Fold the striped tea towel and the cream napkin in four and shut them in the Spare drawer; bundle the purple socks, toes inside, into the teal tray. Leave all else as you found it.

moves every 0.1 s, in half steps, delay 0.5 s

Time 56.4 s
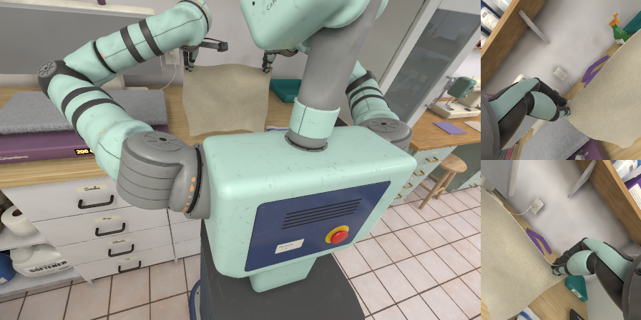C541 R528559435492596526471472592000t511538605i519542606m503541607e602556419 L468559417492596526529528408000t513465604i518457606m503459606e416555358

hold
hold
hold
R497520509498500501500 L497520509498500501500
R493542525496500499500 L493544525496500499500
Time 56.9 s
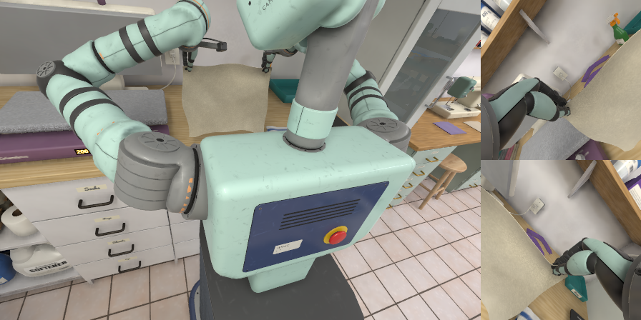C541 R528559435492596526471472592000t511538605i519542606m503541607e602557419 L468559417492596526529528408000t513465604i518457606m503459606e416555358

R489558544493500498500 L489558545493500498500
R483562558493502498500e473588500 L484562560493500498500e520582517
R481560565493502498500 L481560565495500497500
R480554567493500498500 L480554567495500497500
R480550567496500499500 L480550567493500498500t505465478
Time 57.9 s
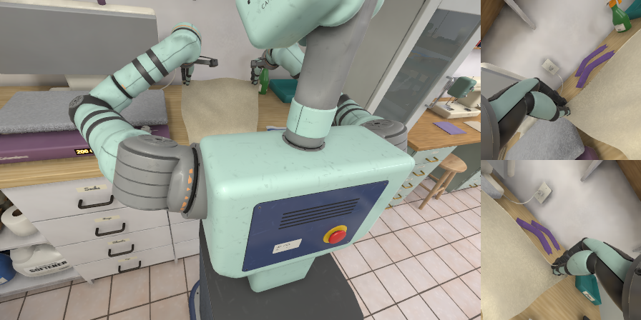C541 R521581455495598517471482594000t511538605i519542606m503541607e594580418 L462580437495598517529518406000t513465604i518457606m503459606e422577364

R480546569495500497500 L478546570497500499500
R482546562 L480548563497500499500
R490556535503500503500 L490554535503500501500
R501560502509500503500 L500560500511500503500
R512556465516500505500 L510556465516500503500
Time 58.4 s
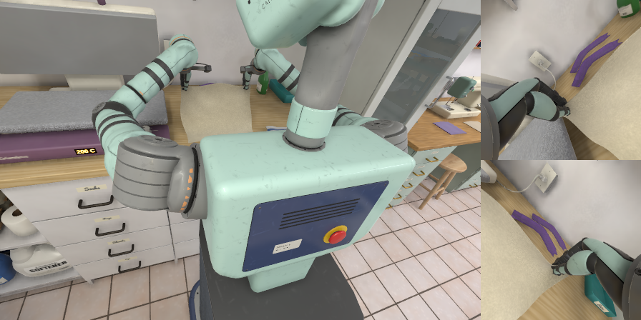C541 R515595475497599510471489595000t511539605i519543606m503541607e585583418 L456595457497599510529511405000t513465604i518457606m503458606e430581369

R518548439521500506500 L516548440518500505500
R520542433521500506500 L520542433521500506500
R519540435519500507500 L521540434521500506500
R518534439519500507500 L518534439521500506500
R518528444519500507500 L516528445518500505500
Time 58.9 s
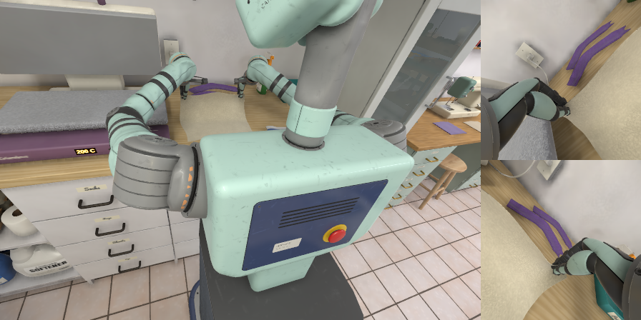C541 R513611481496599515471485595000t511539605i519543606m503541607e584590415 L454611463496599514529515405000t513465604i518457606m503458606e433589368

R514522451516500505500e534530474 L514522451516500503500
R511514463511500503500 L511516461514500504500i496526485
R506508479507500502500 L506506479
R502502493 L502500493
hold
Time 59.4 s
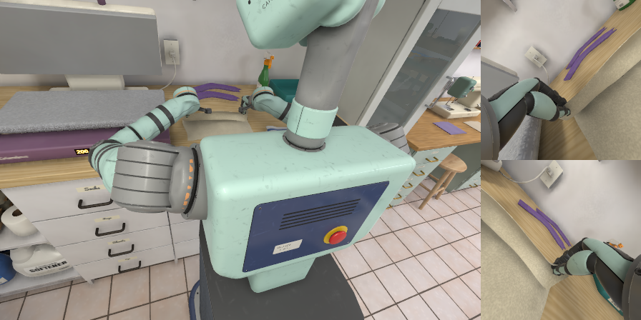C541 R518621465490594533473465590000t511538605i519542606m503541607e599606406 L459621447490594533527535410000t513465604i518457606m503459606e426604353

hold
hold
hold
R512502486 L512500484e499504498
R521506472 L522506470e501512491
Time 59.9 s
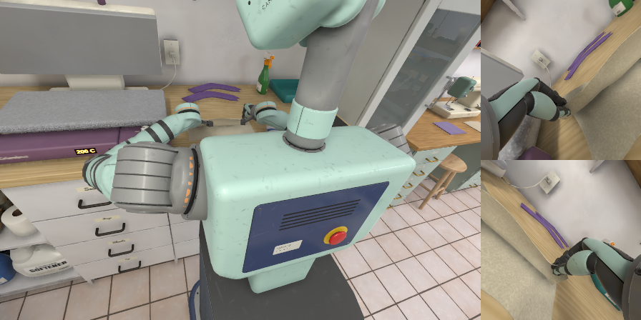C541 R520624460488591539473459587000t511538605i518542605m503541606e602609403 L460624442489592539527540412000t513466605i518458606m503459606e425608348

R524506469 L524508465e506516487
R524506471 L524504469e509516489
R518506477 L517504476e506512494
R510502486 L510502484
R504500494 L504500492
hold
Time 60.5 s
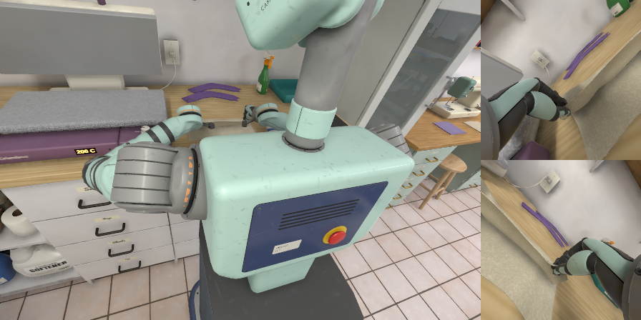C541 R522625457488591539473459587000t511538605i518542605m503541606e606611401 L463625438489592539527540412000t513466605i518458606m503459606e425610346

hold
hold
R503496495m502485491 L503496495
R503496495t506527486i497483491m501492494 L502496493t504474486i498517491m501507495
R503496495t503502497i499506500m500509498 L502496493t501496497i499497500m500491500
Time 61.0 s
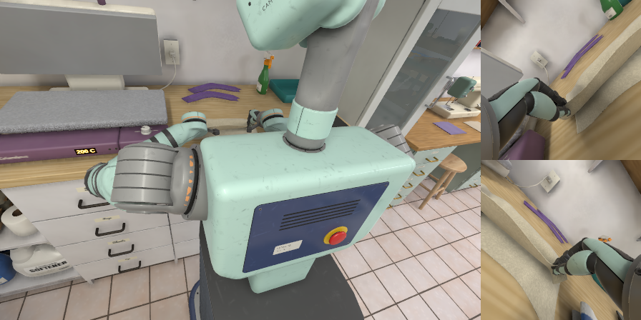C541 R526626453488591539473459587000t511538605i518542605m503541606e609612399 L467626434489592539527540412000t513466605i518458606m503459606e426612345

R502496493t502482500i500519500m501518500 L502494493t500515500i500484500m500479501
R502496493t503478500i500522499m502521499 L502494493t500518500i500482500m499484499
R503494491t502474500i499519499m502517500 L501494491t500519501i500482499m500486499
R505488484499496498500t500486499i499509499m501509499 L504488486500502500500t500509500i500491499m500495499
R507480477497492499500t500494500i499502500m500503500 L506482479498506501500t500502500i500498500
R510472472496490499500 L510472474496510501500
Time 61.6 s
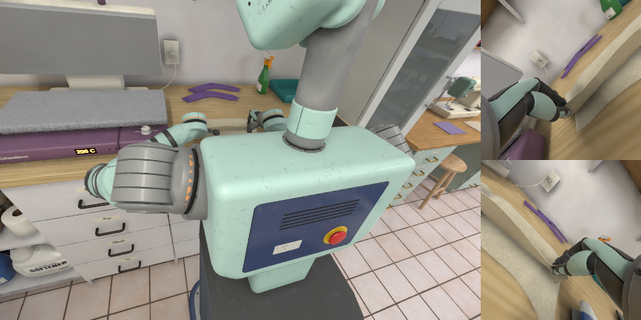C541 R526626452488591539473459587000t510538604i518546606m501546606e609613399 L467626433488592539527540412000t513467604i517455606m504453606e426613344

R510466467493488498500 L512464471496514499500
R505460471489484493500t500501500 L511460475489518499500
R499454477484480490500e507458529 L513454481482520497500e481460521
R496452482480476490500 L513452487479522499500
R494450483480476492500 L513450489479522499500
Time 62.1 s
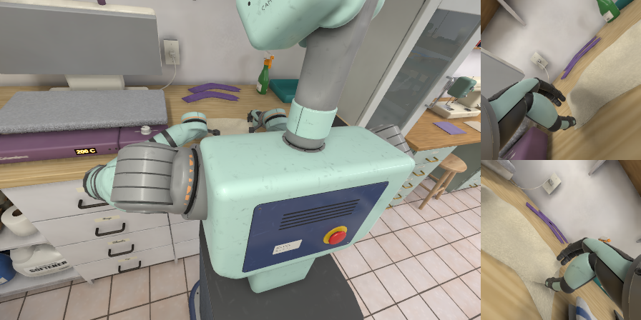C541 R527623448487592537470461587039t513513604i517565605m504565605e612612398 L468623429489592538524539411033t513484605i518438605m503438605e425612343

R495454485483480493500 L513456489480520498500
R496464489487486494500 L510464491485516499500
R498478492492492496500 L504478494
L501490497497502499500
hold
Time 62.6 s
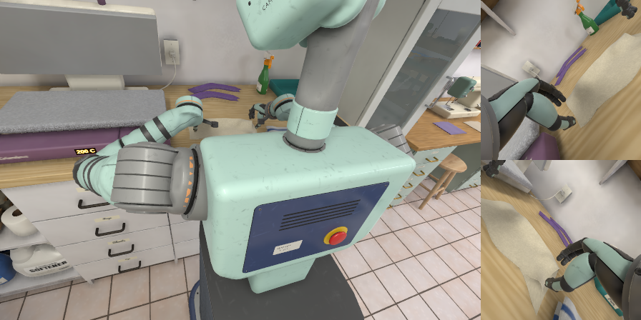C541 R528612441488597523452475584038t513514605i517565605m503565605e614601405 L472612424497596526507527404032t513483605i518438606m503438605e420603348

hold
hold
hold
L502498499
R502498499
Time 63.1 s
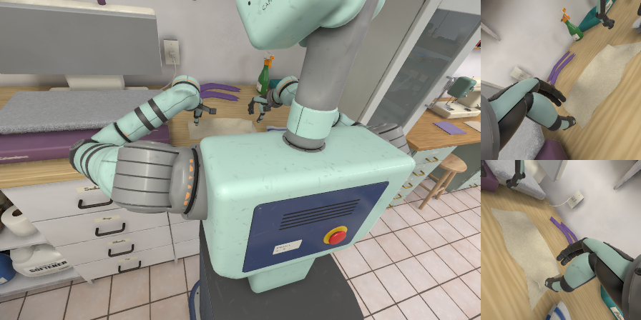C541 R527607439490599514443483581038t513514604i517565605m503565605e613596408 L473607423500598518499518402032t513483605i518438606m503438605e419598350

hold
L499498498
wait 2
R489512539508508504500
R480530580513516506500
R476536596515518508500
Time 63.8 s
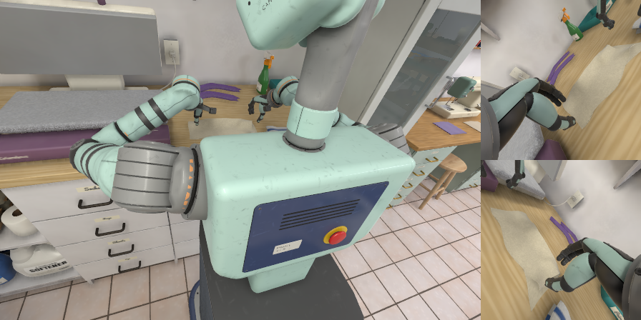C541 R527607440490599514444483581038t513514604i517565605m503565605e613596408 L474607423500598518499518402032t513483605i518438606m503438605e419598350

R474536596518518509500
R476536596518518509500
R478536589518518509500
R487540552517514507500
R497542516516510505500
R501536497512506505500
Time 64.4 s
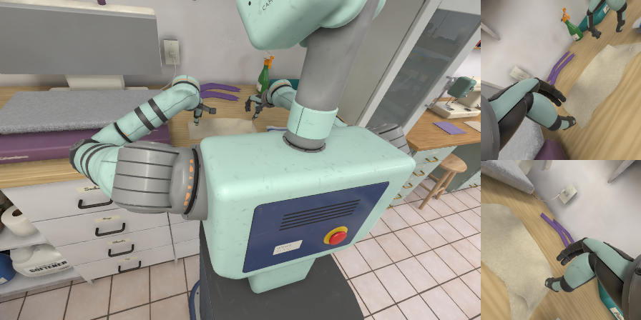C541 R523613457488597523454474585038t513514604i517565605m503565605e606602407 L473607423500598518499518402032t513483605i518438606m503438605e419598350

R503526491508502504500
R506516486507500502500
R508508480505500503500
R509502476505500503500e515508489
R511500475504500501500
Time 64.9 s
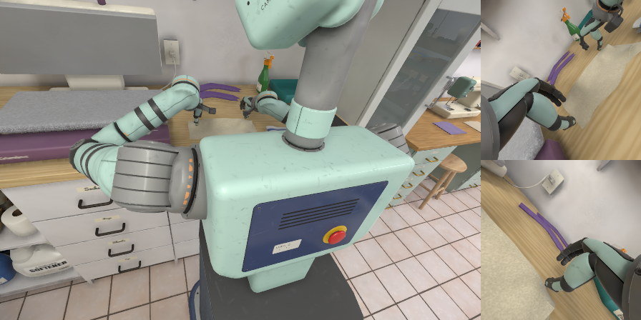C541 R519624473486592537466460585038t513514604i517565605m503565605e600609405 L473607423500598518499518402032t513483605i518438606m503438605e419598350

R511498475504500501500
R509496474
R507494477503500501500
R508492480
R505480484496496499500
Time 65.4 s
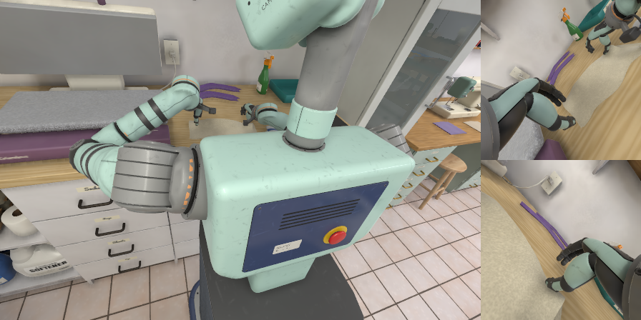C541 R521628468484589542468455583038t513514604i517565605m503565605e604612401 L473607423500598518499518402032t513483605i518438606m503438605e419598350

R503464482491492497500
R506450467485488492500
R508440447479484488500e515460527
R511436431475480487500e517452528
R515438422475478487500
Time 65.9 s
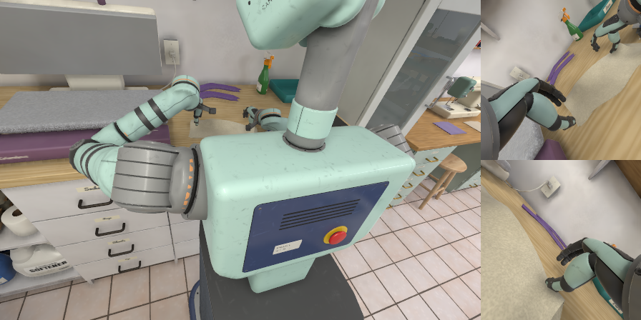C541 R523627462483588544468453582038t513514604i517565605m503565605e607614398 L473607423500598518499518402032t513483605i518438606m503438605e419598350

R513446429477480486500
R510460446482486489500 L501498497
R505476471489492493500
R501490489
hold
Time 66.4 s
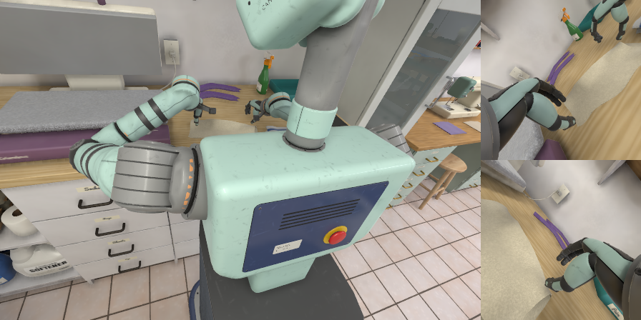C541 R525613449486596526453471583038t513514604i517565605m503565605e611604404 L473607423500598518499518402032t513483605i518438606m503438605e419598350

R501496497498500501500
L501496497
hold
R498500501503502501500 L501500504502502499500
R494516513505514503500 L500516534506508500500
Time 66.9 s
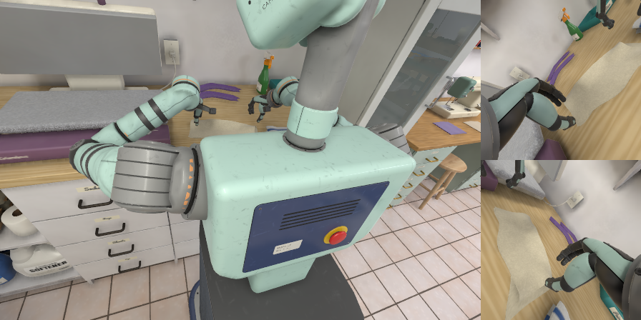C541 R527607440491598515443483581038t513514604i517565605m503565605e612599407 L473607423500598518499518402032t513483605i518438606m503438605e419598350

R488534527508526504500 L500532565512514498500
R484542535512530505500 L499538580514518498500
R484542535513532506500 L499540582516518497500
R483540533513532506500 L499540582518518496500
R486542530514530504500 L499540576518518498500
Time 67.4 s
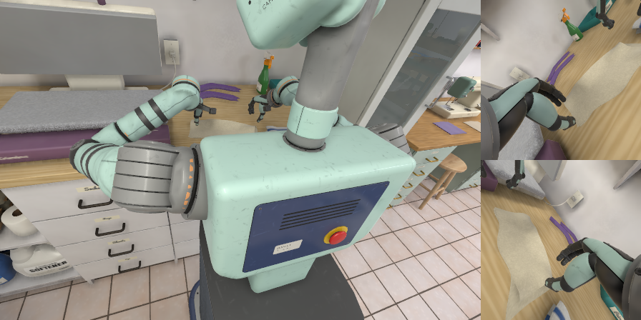C541 R527607440490598515445482582038t513514604i517565605m503565605e611600406 L474608425500598519497519402032t513483605i518438606m503438605e420599350

R492546515516518505500 L500542544520512498500
R498546501516506505500 L501544510520504496500
R503538495511502503500 L501538496
R502526493e509504495 L501526497506500498500
R501514491e506500500 L503514510
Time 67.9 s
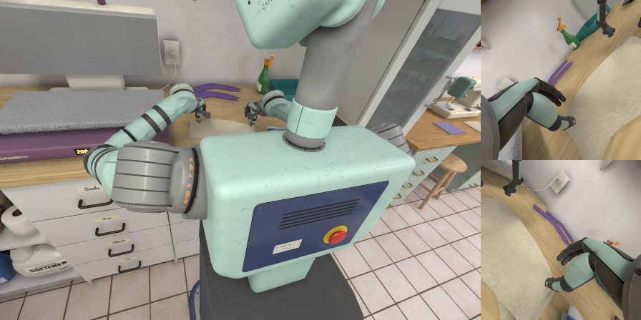C541 R523619450492596527471472592038t513514604i517565605m503565605e602609403 L473619447506595530482531407032t513483605i518438606m503438605e427604353

R503502489 L504504520502502499500
R503500482500498500500 L507498529504502499500
R505500475503498501500t499497500 L514498536504502499500
R505500469504498501500t499496500 L521498539506504500500
R506498467504498501500 L528496541506504500500t500501500
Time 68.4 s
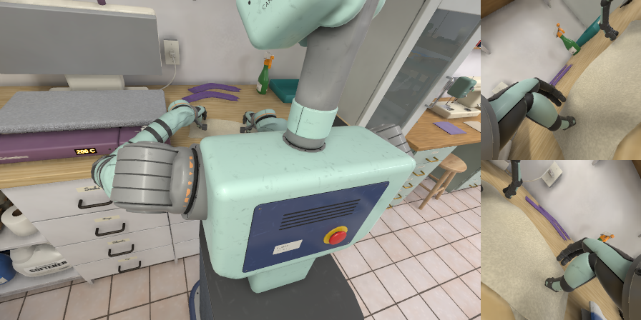C541 R522629451491593537478462590038t513515604i517565605m503565605e604613400 L474629451509591540479541411032t513483605i518438606m503438605e429610350

R505498465504498501500t500494501 L539496542506504498500
R507498462507498502500t500496501 L548496544506504498500
R506498460509496503500 L557496540506504498500
R508498460511496503500e516508484 L565496534508504498500t500501500
R508498460511498503500t500495500e516508484 L572496527508504499500
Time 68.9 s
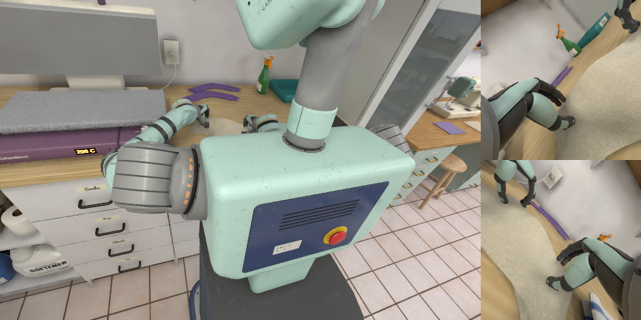C541 R523630445490592538477460589035t513517604i517565605m503565605e606616397 L477629461511590542477544413031t513482604i518438606m503438605e435608358

R506498460514498504500t500494500e515510481 L574496522506504498500t500502500
R506498460516498503500e515510481 L576496513506504498500
R507498462516498503500t500494501e515508482 L575496505506504498500
R506498467514498504500t500494501e513508483 L569496499506502498500
R503498472514500504500t501493501e510506484 L557496494506502498500t501501501
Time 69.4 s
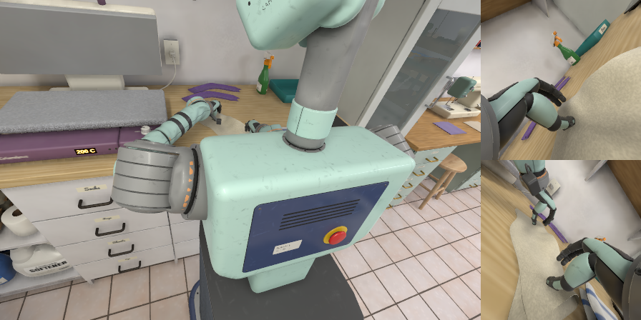C541 R525629436487588546475453585035t512517604i517565605m503565605e610619392 L492629472515587546474549416031t512482604i518438606m503438605e448606367

R502500474512500505500e506506487 L534498489504502499500
R501498479512500505500 L512496486504502499500
R501488485520500504500t500492500 L501484489t502501500
R503476482528500508500 L496468493500502500500
R511476456533500510500t500496500e516504484 L484454482494500502500t500500499
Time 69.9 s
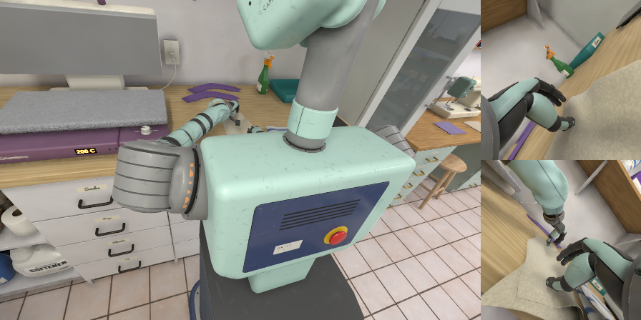C541 R527628427483580557476440577037t512516605i517565605m503565605e613622387 L512629476517585550472553420032t512483604i518438606m503438605e462607371

R521484428535500510500t500503500e520510470 L469446468490498503500t499499500
R522500419535500510500t500505500e519514462 L447448452483498506500t499499500
R518518427535500510500e515514462 L432454440477498507500
R512542452535500510500e507514468 L426458433475498508500
R504556480532500509500e495514478 L424458434475500508500
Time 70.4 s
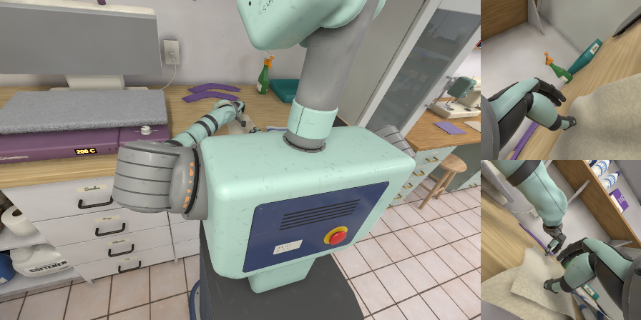C541 R528625422478567571481426564043t513509605i517565605m503565605e616623383 L514625473518584550471554421033t514484605i518438606m503438605e460607370

R496546506525500507500 L427460435473500509500
R493524523518500505500 L429460437473498509500
R491506532511500503500 L439464446478498509500
R490496533505500503500 L452470456483498507500
R493494519 L475482474490500503500
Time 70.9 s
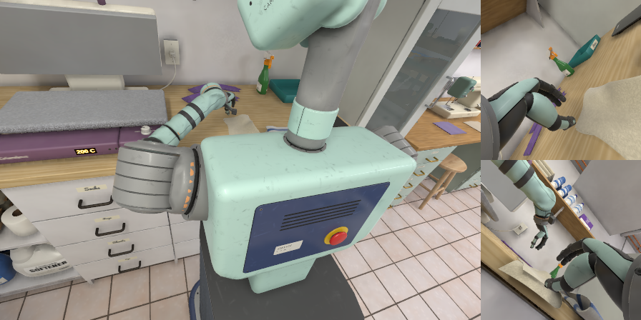C541 R533629406473539588489408537039t513513605i517565605m503565605e620627374 L498613458512593535470537412032t513483605i518438606m503438605e442604366

L493492490
R502496499
L499496498498500501500
hold
L501498497
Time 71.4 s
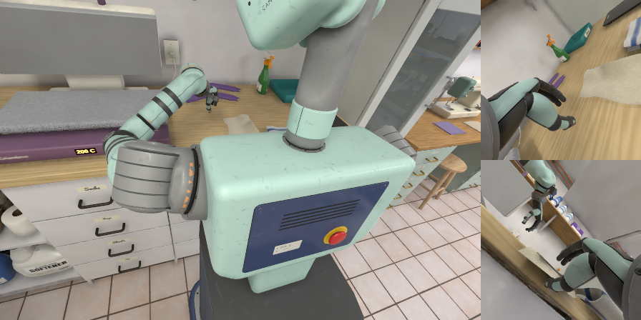C541 R530634413471526592493403525039t513513605i517565605m503565605e616627377 L482604444505598518470519407032t513483605i518438606m503438605e431597362

Rt500503500i500498500m500497500 L502500499499500498500t500497500i500504500m500503500
R501494496t500505500i500496501m500495500 L510506505498498492500t500491500i500510500m500508500
R501490496t500505500i500496500m500495500 L519516515495498485500t500488500i500512500m500512500
R501488497t500505500i500495500m500495500 L526526523495500477500t500490500i500507500m500511500
R501486497t500505500i500494500m500495500 L532532528493498471500t500495500i500505500m500506500
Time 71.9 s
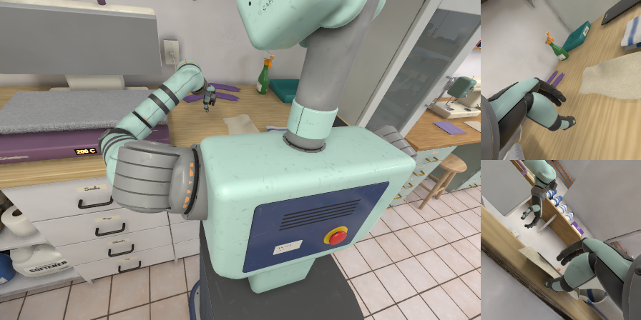C541 R530634413471526592493403525039t513513605i517565605m503565605e617627377 L482604443505598517469517406032t513483605i518438606m503438605e430597363

R499486498t500505500m500495500 L534534529492498469500t500497499i500504499m500501499
R499488498t500505500i500495500m500495500 L536534528492498469500t501491497i500508497m500503498
Rt500505500i500494500m500495500 L536534528492498469500t500499500i500501500m500501500
Rt500505500i500494500m500495500 L534534529492498469500
R501496497t500506500i500494500m500494500 L534536529492498469500
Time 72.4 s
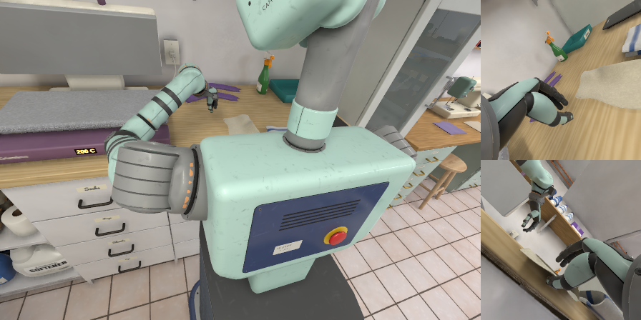C541 R530632413471526592492403525028t513519605i517559605m503559605e617627377 L487609447519597513473518405010t513472605i518449606m503450606e436601364

Rt499506500i500494500m500494500 L534536529493498471500
R500496500t499506500i500494500m500494500 L531530524494498475500
R499496503t500506500i500493500m500494500 L522524516496498480500
R497496503t500506500i500493499m500494500 L511526507499498490500
R497496503t500507499i500493498m500494499 L503528501
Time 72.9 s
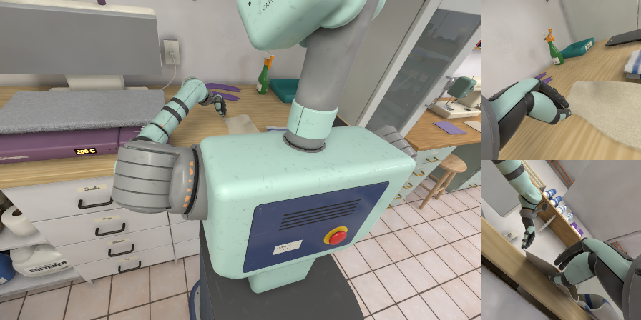C541 R530630413471526592493403525013t513526605i517551606m503551606e617627377 L497619456546588505479516404004t513469604i518452606m503452605e446606367

Rt500509499m500494499e495496510 L499524498
R499496503t502519493i499488495m501493496 L501516497
R497488505493500498500t504532484i498480490m501489493 L499508498
R497480509484500495500t506544475i496472484m502484490
R496472514474502491500
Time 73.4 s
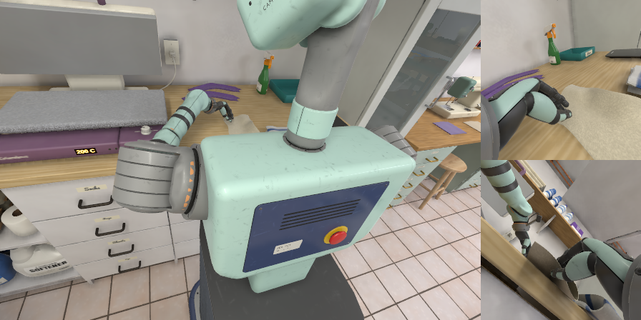C541 R530630414471526592493403525000t513531606i518544606m503544606e617626378 L504628461561579501483515403005t513470605i518452606m503452605e453608368

R494464521470502491500
R490458533467498490500
R487454544467498490500e492476540 Lm500499501
R482452556467498490500e484472547
R479454566467496490500e479470551
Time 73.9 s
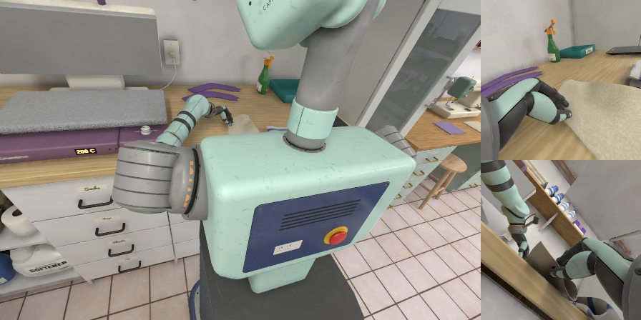C541 R530628416473535590490406533000t513532606i518543606m505543606e617624380 L504631461561579502483516403005t513470605i518452606m504452605e454609367

R481464565467496490500e475470548
R484474560469498489500e474472544
R486480553469498489500e472472538 Lm499498501
R484486549467498490500e472472536
R484490549467498490500e472470536
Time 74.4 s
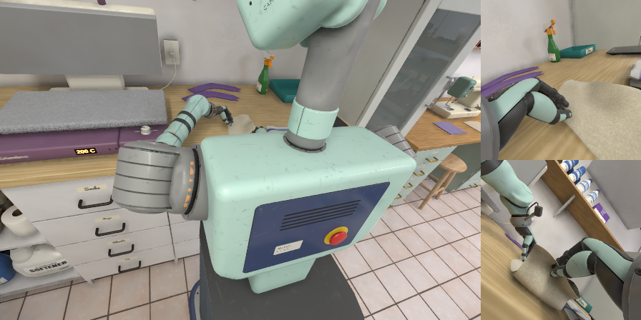C541 R526618428477563574481422560000t513532606i518543606m503543607e614618391 L504631461561579502483516403005t513470605i518452606m504452605e454609367

R485494551467498490500e470466537 L499500496
R485496551467498490500
R484498549467498490500
R486502547469496489500
R486506549470496491500
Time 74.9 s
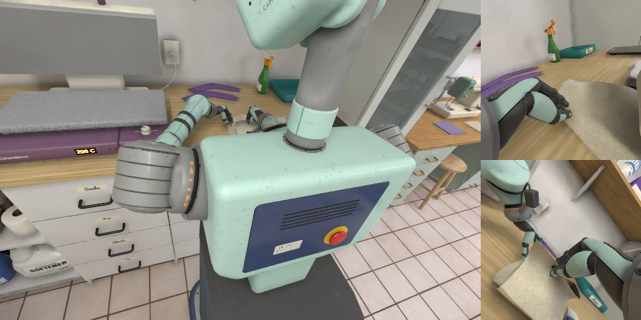C541 R521613443483584551472446579000t513532606i518543606m503543607e606610401 L504631461561579502483516403005t513470605i518452606m503452605e454609367

R484514555474498491500
R482522562481498493500
R482530562483498493500
R483536558486500494500
R486532549488500495500
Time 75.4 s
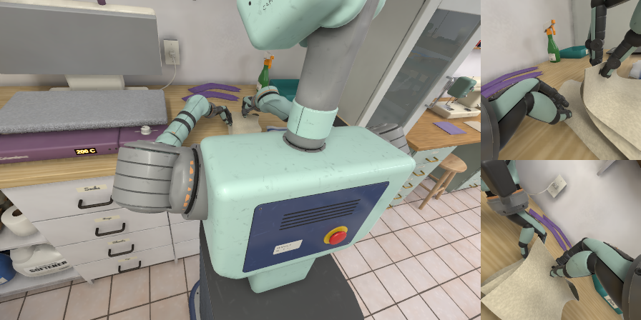C541 R518615456492597523465476591000t513532606i518543606m503543607e597601410 L504631461561579502483516403005t513470605i518452606m503451605e454609367

R491526537491500497500
R495514518
Lm500498501
R502498499502500499500
hold
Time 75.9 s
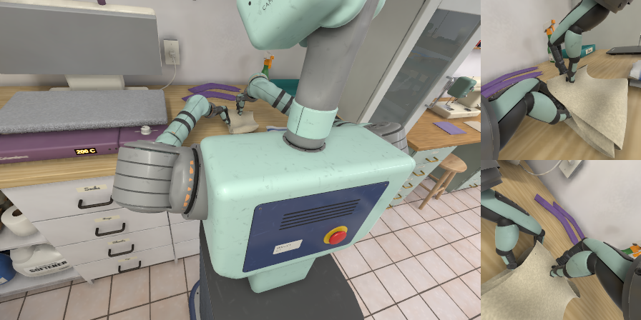C541 R513623472499600503463496593000t513532606i518543606m503543607e585595414 L504631461561579502483516403005t513470605i518452606m503451605e454609367

R500498500t505543476 Lt500502500i500497500m500496501
R498498501t503530486i498484492m501493495 L499496498t500508500i500492500m500490501
R497496503500498500500t500503497i499506500m500512500 L495490497t500513500i500487500m500482500
R497494505t500482499i500521500m500523499 L483488493t500517500i500483500m500477499
R499494504t500476498i500521499m501523499 L471488488t500517500i500483500
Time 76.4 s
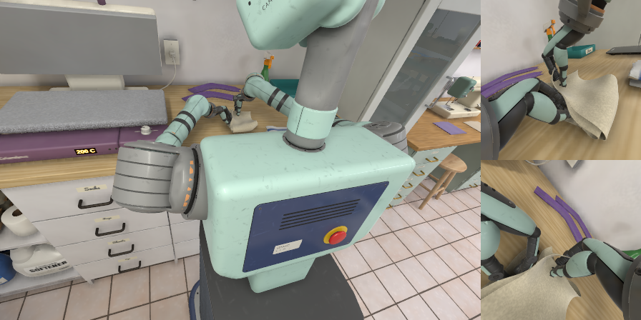C541 R512626476500600500463500593000t513532606i518543606m503543607e582594414 L504631461561579502483516403005t513470605i518452606m503451605e454609367

R499494503499500498500t500476499i500520499m501517499 L463486484m500492500
R499490503t500488499i500509499m500507499 L457482482m500499500
R498478501503494501500t500497500 L450476480501500502500
R500466500505486503500 L444468476501498508500
R505460490505478503500m500499500 L445462473500496519500m500501500
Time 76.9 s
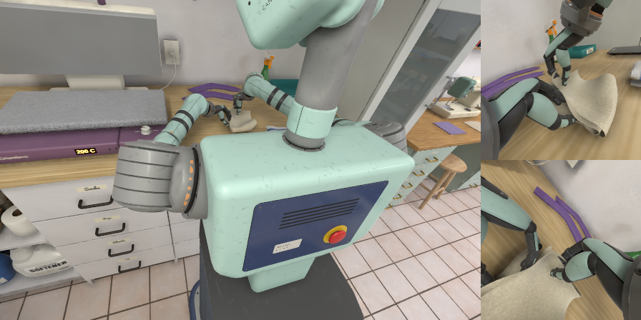C541 R511626478500600500462500593026t513522605i518559606m503561606e581593414 L500630460561579502483515403042t513486605i518434606m503429605e451609366

R510462478504472501500 L451458472499496530500
R514478464500468500500 L452456469498496534500
R515496455495468497500 L454456469499496536500
R514518460495472497500 L455456470499496536500
R512534467496476499500 L453454471499496536500
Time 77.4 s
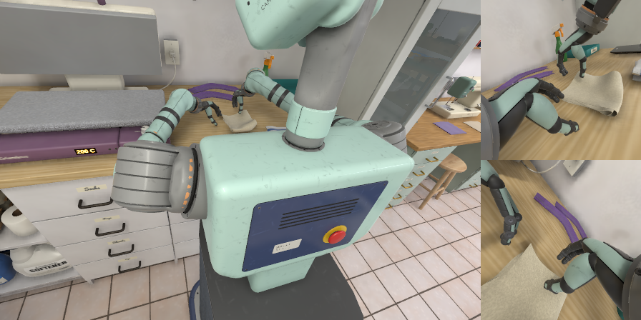C541 R511619478499600502453497588045t513511605i518568605m503568605e583591415 L486623455555583503484515402052t513493605i518428606m503428605e440608361

R507538477496480499500 L453454471499496536500
R505534488497486499500 L455456472500494534500
R502532493500494500500 L460464475499496530500
R501534496 L470470480499498523500
R501528497 L486482488500498513500
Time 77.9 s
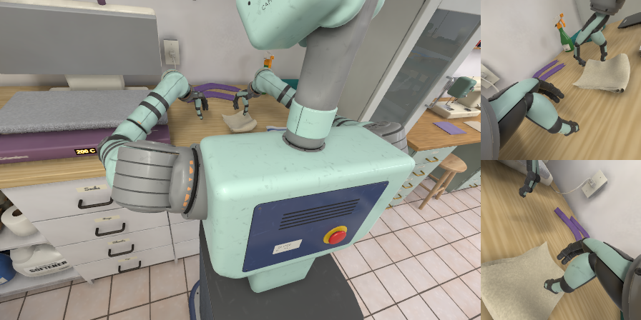C541 R515621468500600501431499573044t513511605i518568605m503567605e592595414 L472612447524597505485509402052t513493605i518428606m503428605e428598359

R501518496 L496492495
R503508484
R506504467
R507504451
R508504441
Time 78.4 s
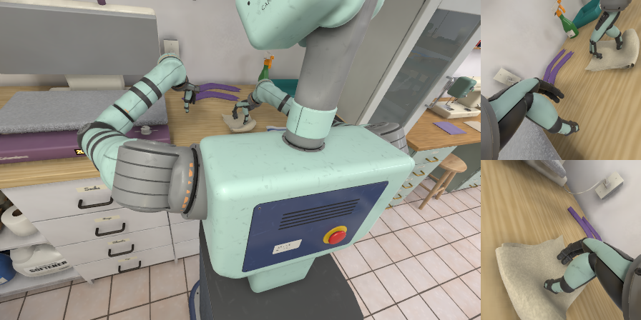C541 R515631467500600500427500568044t513511605i518568605m503567605e593599411 L462604441501600505486506401052t513493605i518428606m503428605e422590358

R510504434
R510504425i500498501
R510504421t501499500
R512504419m501499501
R510504421i501497500
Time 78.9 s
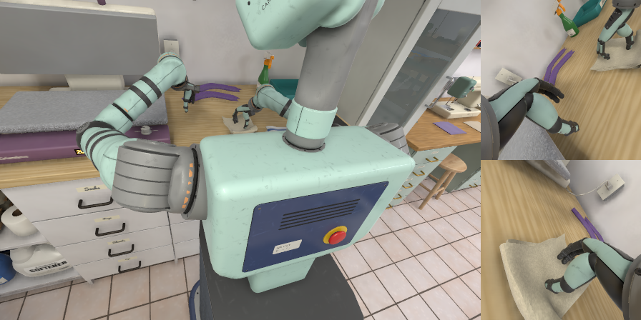C541 R516631458500600501427499568044t512512605i518569605m503568605e598603409 L462604441501600505487505401052t513493605i518428606m503428605e422590358

R511504423t501498500i501496500
R511504429
R509504436i501496500m499500500
R506504448t500499500i500496499
R506502458m499501500
